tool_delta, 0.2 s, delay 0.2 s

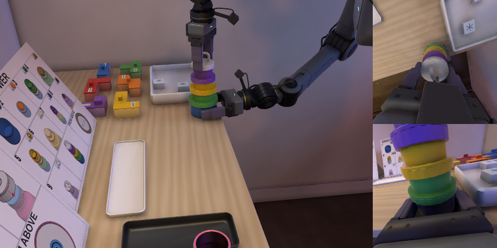R 33 537 1024, -98 9 -17, -17 0 99, 81. L 37 385 1026, 0 100 0, 43 0 91, 66. Base. Camera 557, -2 50 86, 100 3 0

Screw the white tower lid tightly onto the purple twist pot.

R500500499501500500491 L499500503500500501513 B500500500
